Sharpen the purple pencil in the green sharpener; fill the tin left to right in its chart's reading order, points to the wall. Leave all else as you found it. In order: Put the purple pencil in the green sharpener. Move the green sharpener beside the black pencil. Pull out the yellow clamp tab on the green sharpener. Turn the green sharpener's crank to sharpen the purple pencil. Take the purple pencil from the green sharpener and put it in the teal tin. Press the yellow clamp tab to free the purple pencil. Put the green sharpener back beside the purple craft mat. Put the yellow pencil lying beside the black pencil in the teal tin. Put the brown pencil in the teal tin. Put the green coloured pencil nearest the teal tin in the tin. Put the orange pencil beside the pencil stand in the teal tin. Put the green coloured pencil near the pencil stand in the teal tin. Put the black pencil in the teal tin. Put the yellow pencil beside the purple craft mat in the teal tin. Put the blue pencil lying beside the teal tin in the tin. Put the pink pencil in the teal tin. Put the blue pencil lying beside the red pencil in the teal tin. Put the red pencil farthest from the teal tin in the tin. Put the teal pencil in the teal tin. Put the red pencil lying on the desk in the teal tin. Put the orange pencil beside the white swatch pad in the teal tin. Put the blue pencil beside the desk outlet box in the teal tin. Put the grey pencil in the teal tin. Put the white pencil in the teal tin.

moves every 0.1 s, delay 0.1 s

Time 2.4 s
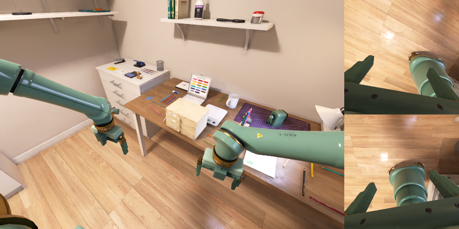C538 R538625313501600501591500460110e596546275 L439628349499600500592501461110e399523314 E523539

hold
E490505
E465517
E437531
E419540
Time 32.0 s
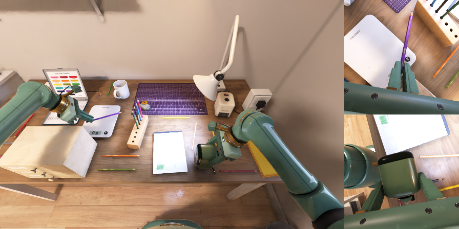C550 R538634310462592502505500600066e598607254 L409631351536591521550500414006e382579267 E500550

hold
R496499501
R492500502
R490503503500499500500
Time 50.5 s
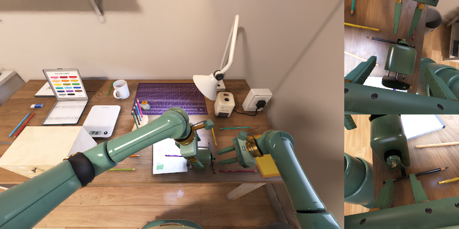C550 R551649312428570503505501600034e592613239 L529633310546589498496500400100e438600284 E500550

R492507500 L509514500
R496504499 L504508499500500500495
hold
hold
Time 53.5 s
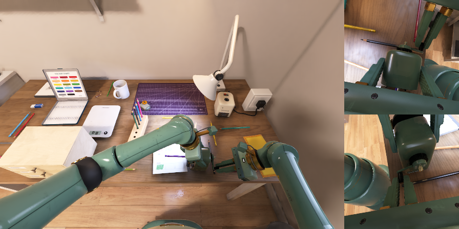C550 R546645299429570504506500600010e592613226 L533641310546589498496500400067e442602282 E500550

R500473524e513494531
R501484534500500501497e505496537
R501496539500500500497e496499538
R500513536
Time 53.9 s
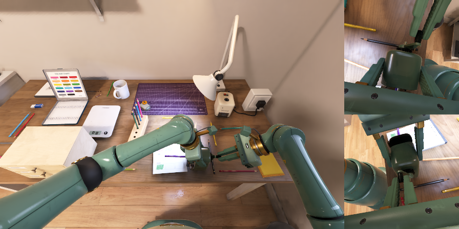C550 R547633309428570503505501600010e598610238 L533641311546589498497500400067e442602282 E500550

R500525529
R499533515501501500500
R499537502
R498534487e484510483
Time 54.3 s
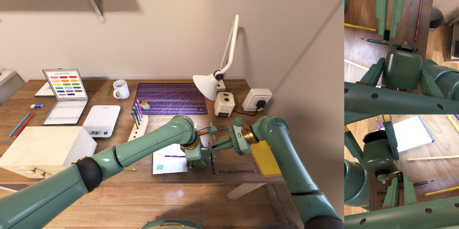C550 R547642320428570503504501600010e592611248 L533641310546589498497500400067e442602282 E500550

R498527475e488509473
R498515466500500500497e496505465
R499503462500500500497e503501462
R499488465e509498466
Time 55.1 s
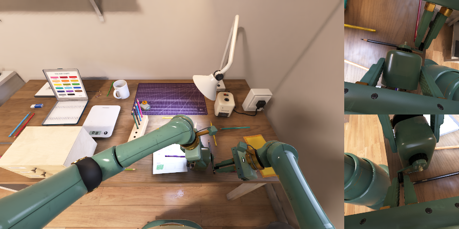C550 R546645300429570504505500600010e593612227 L533641310546589499496500400067e442602282 E500550

R501471526500500501497e513493531
R501484534e504496537 L500500499
R502499538e495499536
R502514533e487503528
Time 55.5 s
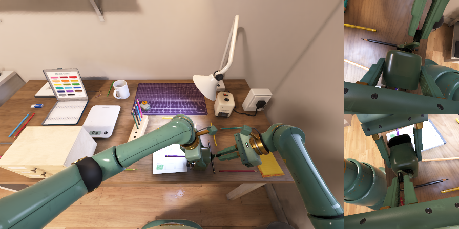C550 R547633309428570503505500600010e599609239 L533641311546589498497500400067e442602282 E500550

R501525526
R501533513
R501537501
R500534486500501499497
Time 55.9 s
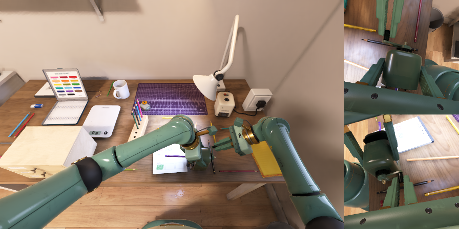C550 R547642320428569503505500600010e592611248 L533641310546589498496500400067e442602281 E500550

R500527475e490508474
R499515467500500499497e495506467
R498502462500500499497e502502464
R498486465500500500497e509497467
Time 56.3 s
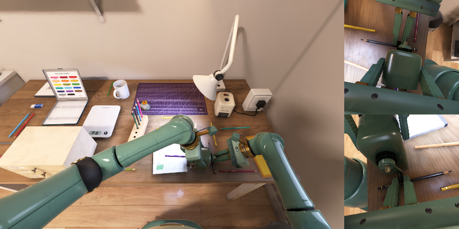C550 R547654311428570504505500600010e588614238 L533641310547588498495500400067e442602282 E500550

R498474472e514493475
R499466485e518492490
R500462498e520491505
R500465513e518492521
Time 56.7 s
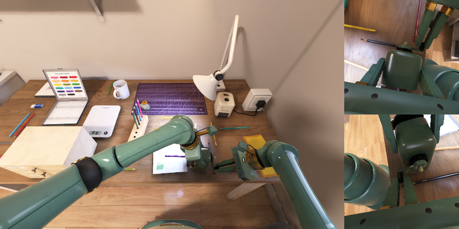C550 R546644299429570504505500600010e594612227 L533641310546589498496500400067e442602282 E500550

R501471525e513493532
R501483534500500500497e504496537
R501497538500500500497
R501512534500500501497
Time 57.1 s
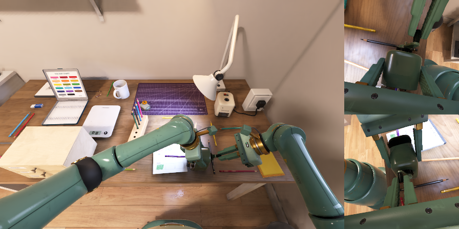C550 R547632309429570503505500600010e599609239 L533641310547588498496500400067e442602282 E500550

R501524527500501501497
R501533514501501500497
R501537502501501499497e479510495
R500533486501501499497
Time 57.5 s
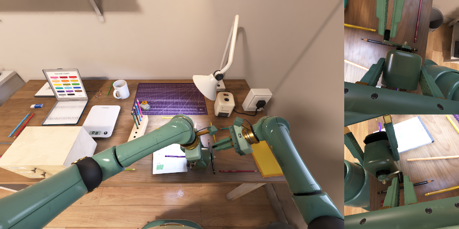C550 R547642320428569503505501600010e593610248 L533641310546589498496500400067e442602282 E500550

R500525476500501499497
R500514480
R500504491
hold
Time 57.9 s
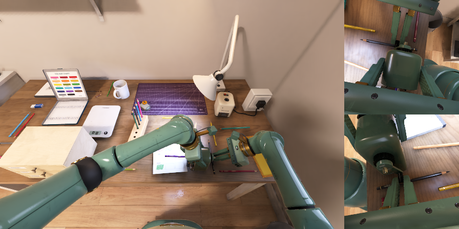C550 R547653314429570504506500600010e589614240 L533641310547588498495500400067e442602282 E500550

R500500499500500500500
hold
hold
R500500483
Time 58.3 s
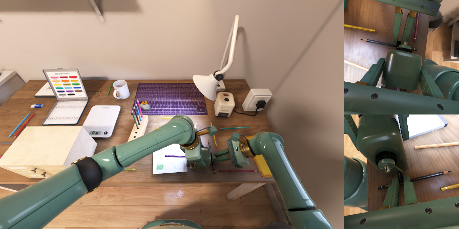C550 R547653313428570504505500600010e589614240 L533641310546589498496500400067e442602282 E500550

R500498468
R499486466e508498468
R499475473e511495477
R500467487e517492491
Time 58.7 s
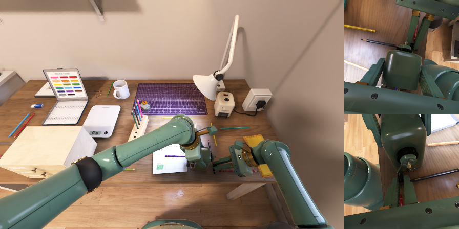C550 R547651303429570504506500600010e591613230 L533641310547588498496500400067e442602282 E500550

R501463500e520491507
R501466515
R501474527
R502486535
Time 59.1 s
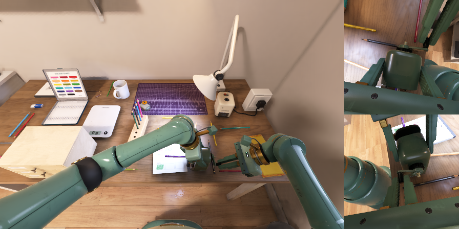C550 R547636302429570503505501600010e598610231 L533641311546589498497500400067e442602282 E500550

R502499538e493500535
R501514536
R500525529
R500533514
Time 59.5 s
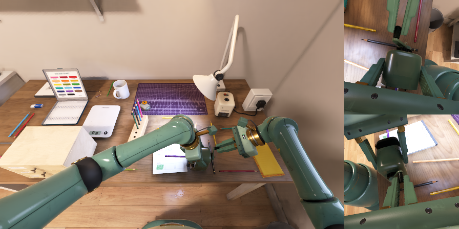C550 R547635317428569503505501600010e597609246 L533641310547588498497500400067e442602282 E500550

R499536500
R500533485e485510482
R500526474
R499514466
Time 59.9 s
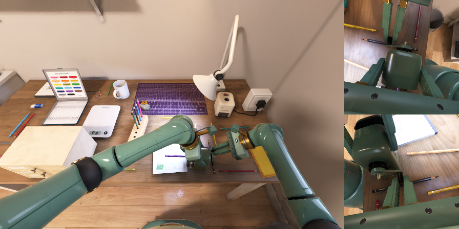C550 R547650318428570503505501600010e590613245 L533641310547589498496500400067e442602282 E500550

R499501462
R499486464
R499474471e513493475
R500466485e515492491
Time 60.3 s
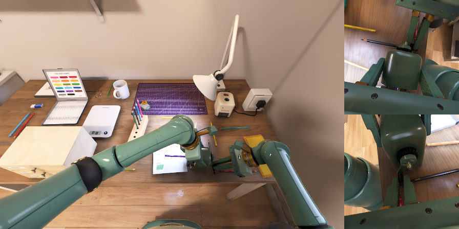C550 R546651303429570505506500600010e592613229 L533641310546589498496500400067e442602282 E500550

R500463498
R500466514
R500472525
R501484534e502497536
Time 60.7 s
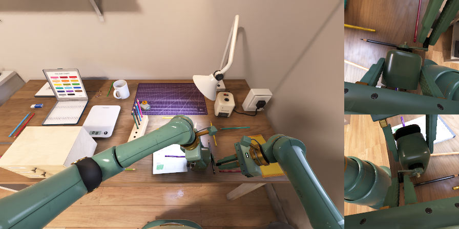C550 R546637302429570504506500600010e599609231 L533641310546589498496500400067e442602282 E500550

R502497537
R502513534
R501525527
R501534514
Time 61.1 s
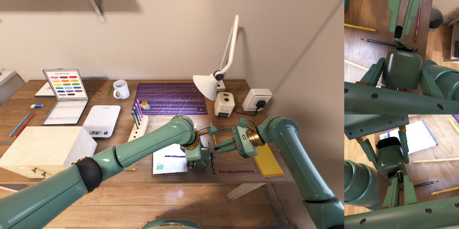C550 R547635316428570503505501600010e598609246 L533641310546589498496500400067e442602282 E500550

R501538500e480511495
R500535485
R498527473
R498514465
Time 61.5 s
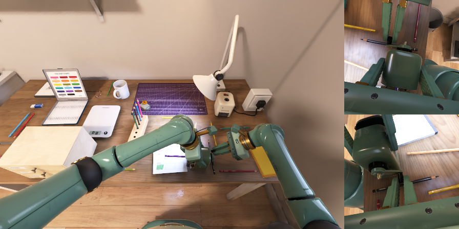C550 R547650318428570503505501600010e591612244 L533641310547588498496500400067e442602282 E500550

R498501462
R498485467e508497469
R498473474e512494478
R498464486e517492492
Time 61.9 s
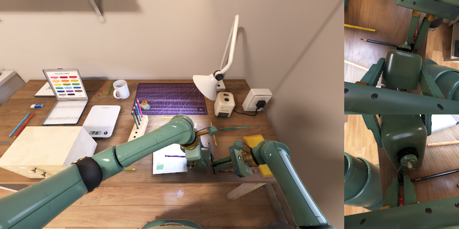C550 R546651303429570504506500600010e592613230 L533641310546589498496500400067e442602282 E500550

R498461499
R499466514
R499473525
R501485533e501497536
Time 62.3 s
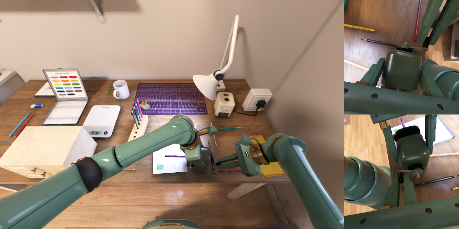C550 R546636302429570504506500600010e600609231 L532641310546589498496500400067e442602282 E500550

R501498537
R502514534
R501526527
R501534514
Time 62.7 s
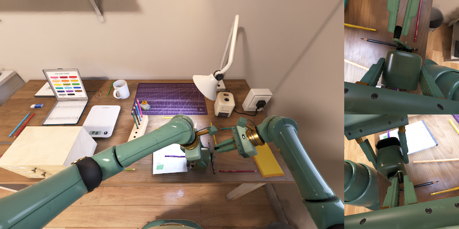C550 R547635317428570503505501600010e598608246 L533641310546589498496500400067e442602282 E500550

R500536500e481510494
R500532484e485510480
R499524474
R499513480
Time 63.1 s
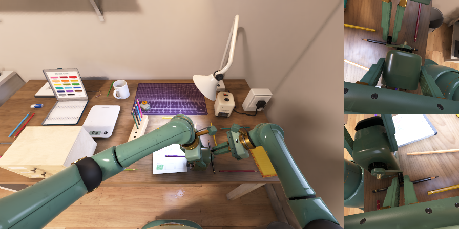C550 R547650318428570504506501600010e591612245 L533641310546589498496500400067e442602281 E500550

R499503491
hold
R500500499
hold
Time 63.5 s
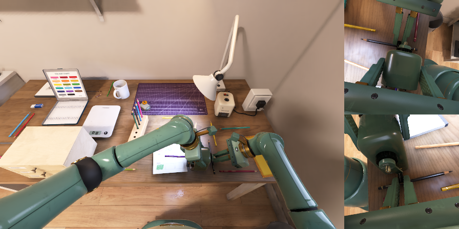C550 R547653313429570503505500600010e591613240 L532641310546589498496500400067e442602282 E500550

R500500497
R499500483
R498497469
R498486467e507498469
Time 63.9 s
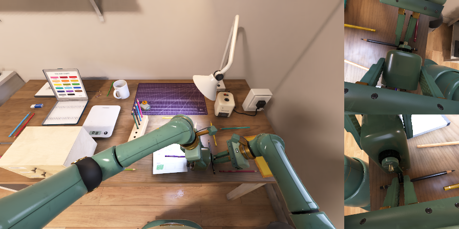C550 R547654310429570503505501600010e591613236 L533641310546589498496500400067e442602281 E500550

R498476473
R499468485
R500463498
R501466513
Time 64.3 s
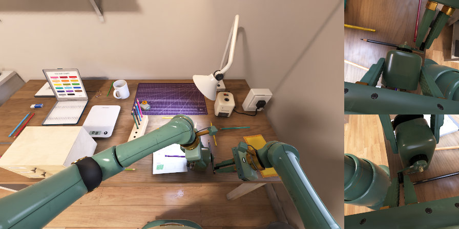C550 R546644299429570504506500600010e596611226 L533641310546589498496500400067e442602282 E500550

R501473525e509495532
R501486534
R501499538
R501515535
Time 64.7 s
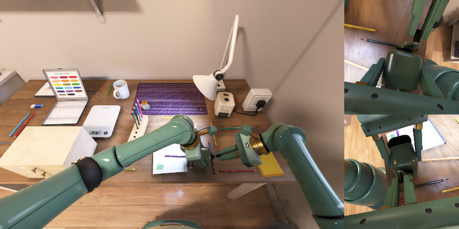C550 R547633309429570503505501600010e601608239 L533641310546589498496500400067e442602282 E500550

R500526528
R499534513e477510506
R499536500
R499534484
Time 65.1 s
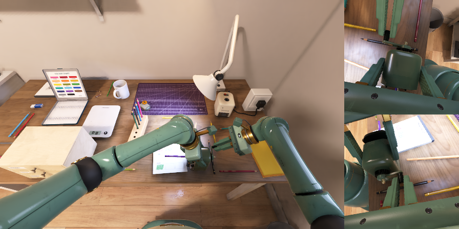C550 R547643320428570503505501600010e594610248 L533641310546589498496500400067e442602281 E500550

R499527473
R499515465
R500501462e503501463
R499486466
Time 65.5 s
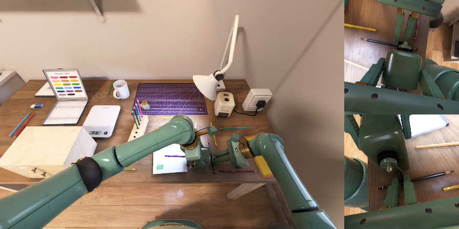C550 R547654310428570504505500600010e592613237 L533641310546589498496500400067e442602282 E500550

R499474473
R499466486
R500463498
R501466513e515493521
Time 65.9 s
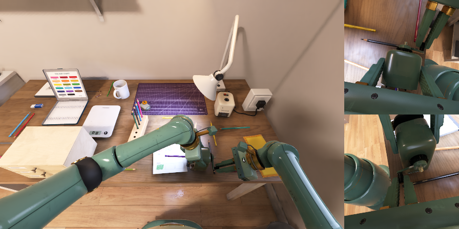C550 R546644299429570504506500600010e597610227 L533641310546589498496500400067e442602282 E500550

R501473525e508495531
R501485534e501497537
R501499537
R502514533
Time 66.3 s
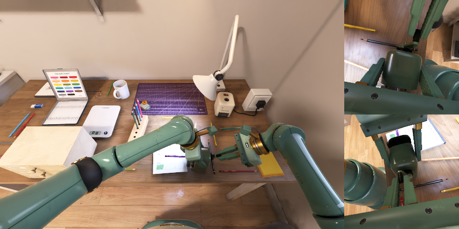C550 R547633309429570503505501600010e601608239 L533641310546589498496500400067e442602282 E500550

R502525526
R501533513
R501537501e481511495
R500534485
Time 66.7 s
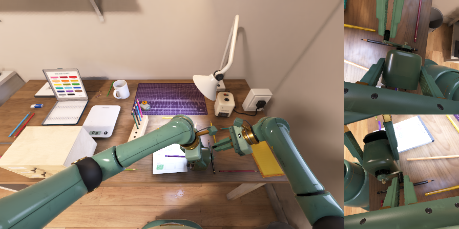C550 R547642320428570503505501600010e596609248 L533641310546589498496500400067e442602282 E500550

R500527473
R499514465
R499500463
R499485467e508496469
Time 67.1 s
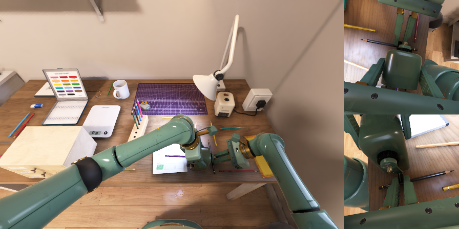C550 R547654310428570504505500600010e592613237 L533641310547589498496500400067e442602282 E500550

R499473474
R499465487
R500462499
R500465513e515493521
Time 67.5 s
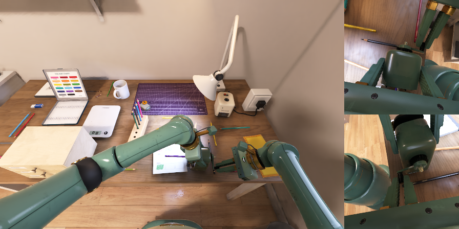C550 R546644300429570504506500600010e598610228 L533641311547588499497500400067e442602282 E500550

R500472524
R501485533
R501498536
R502513532
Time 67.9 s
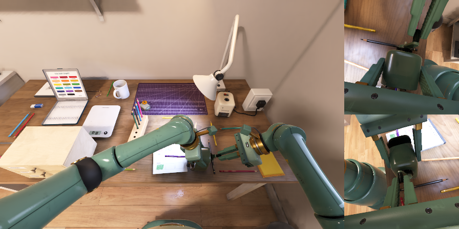C550 R547632309429570503505501600010e603607239 L533641310547588498496500400067e442602282 E500550

R501524525e480507517
R501533513e478510506
R500537501e481510496
R499534485
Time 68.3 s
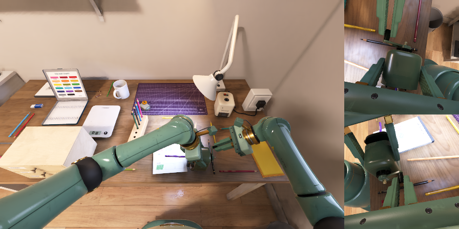C550 R547642320428569503505501600010e596609248 L533641310546589498496500400067e442602282 E500550

R499525475
R499513480
hold
R500500498
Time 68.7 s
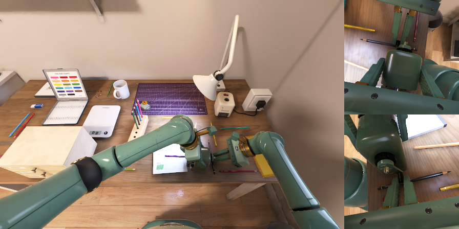C550 R547653313429570504506500600010e592612240 L533641310547588498495500400067e442602282 E500550

hold
hold
R500499500
R500500500500500500524 L500500500500500500534
